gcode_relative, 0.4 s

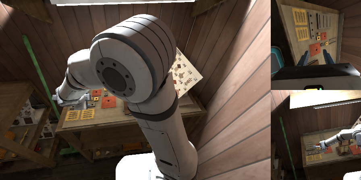R 442 369 209, 58 3 -82, 81 3 58, 50. Head -6 46. Camera 3 142 722, 69 -7 -72, -10 -100 0

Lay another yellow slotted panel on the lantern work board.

G91 G1 X17.6 Y-42.1 Z48.4 A-0.6 B12.2 C-0.2 S41.6
